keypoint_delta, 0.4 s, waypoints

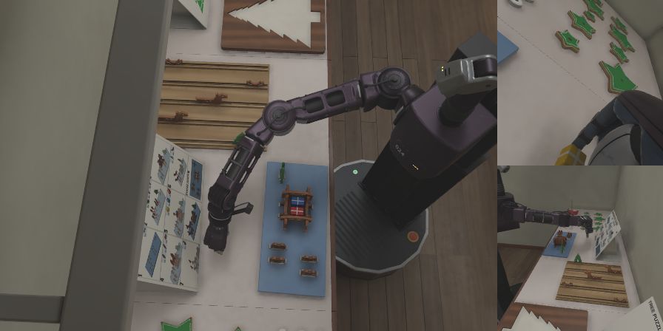R -73 1428 309, -1 100 1, -20 0 -98, 9, tips 13 23 104, 13 52 105, 6 37 56, -9 35 50, -18 34 45. Base. Camera 1485, 0 93 37, 100 0 0

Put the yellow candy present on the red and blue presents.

R548490522506501488498501511t501512497i502488496m500500498r500501498l500501499 B500500500
